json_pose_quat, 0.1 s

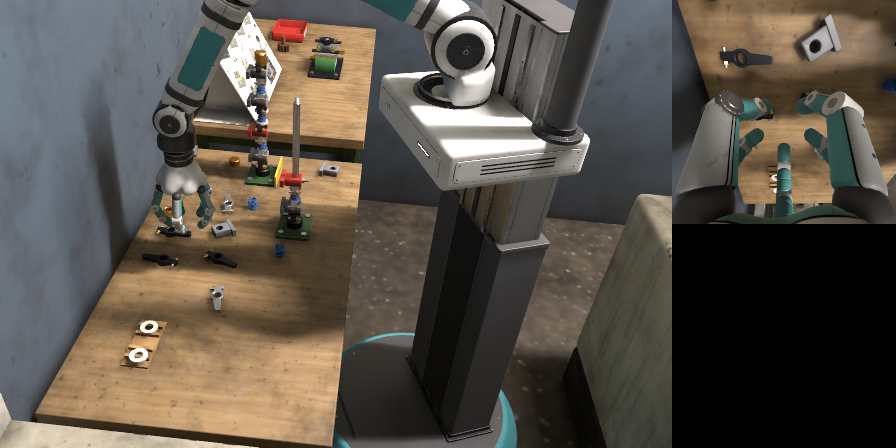R 575 -145 106, -2 0 -100, -27 96 1, 55, tips 0 -36 146, 34 -11 146, 21 29 146, -21 28 146, -34 -11 146. Base. Camera 618 1004 937, -26 -76 -60, -96 28 6
{"arm": {"position": [0.575, -0.145, 0.106], "rotation": [0.008, 0.136, -0.991, -0.003], "gripper": 0.055, "thumb": [0.000, -0.036, 0.146], "index": [0.034, -0.011, 0.146], "middle": [0.021, 0.029, 0.146], "ring": [-0.021, 0.028, 0.146], "little": [-0.034, -0.011, 0.146]}, "base": [0.000, 0.000, 0.000]}

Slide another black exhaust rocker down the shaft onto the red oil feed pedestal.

{"arm": {"position": [0.612, -0.132, 0.088], "rotation": [0.000, 0.171, -0.985, 0.001], "gripper": 0.057, "index": [0.035, -0.012, 0.146], "middle": [0.022, 0.030, 0.146], "ring": [-0.021, 0.029, 0.146], "little": [-0.035, -0.011, 0.146]}}
